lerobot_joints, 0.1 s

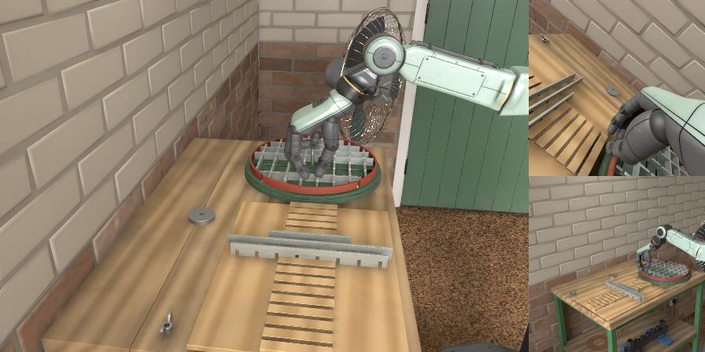R joints 19 -3 108 3 -68 -6, 539 -125 91, 0 0 -100, 97 -23 0, 8, tips 19 42 149, 30 70 150, 8 69 150, -13 49 79. Torso joints 823. Base. Camera 776 733 514, -14 -88 -44, -99 16 -1
{"j1.pos": 18.9, "j2.pos": -3.1, "j3.pos": 108.2, "j4.pos": 3.5, "j5.pos": -68.5, "j6.pos": -5.8, "grip.pos": 7, "thumb_x.pos": 19.4, "thumb_y.pos": 42.4, "thumb_z.pos": 149.0, "index_x.pos": 30.4, "index_y.pos": 69.9, "index_z.pos": 149.6, "middle_x.pos": 8.0, "middle_y.pos": 69.4, "middle_z.pos": 149.8, "ring_x.pos": -13.4, "ring_y.pos": 48.5, "ring_z.pos": 79.3, "t1.pos": 823.2, "forward.pos": 0.0, "left.pos": 0.0, "turn_left.pos": 0.0}

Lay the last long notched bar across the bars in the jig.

{"j1.pos": 18.8, "j2.pos": -2.5, "j3.pos": 107.3, "j4.pos": 8.8, "j5.pos": -69.1, "j6.pos": -14.5, "grip.pos": 7, "thumb_x.pos": 19.5, "thumb_y.pos": 42.4, "thumb_z.pos": 149.0, "index_x.pos": 30.4, "index_y.pos": 69.1, "index_z.pos": 149.6, "middle_x.pos": 8.0, "middle_y.pos": 69.2, "middle_z.pos": 149.6, "ring_x.pos": -13.4, "ring_y.pos": 48.5, "ring_z.pos": 79.4, "t1.pos": 823.2, "forward.pos": 0.0, "left.pos": 0.0, "turn_left.pos": 0.0}
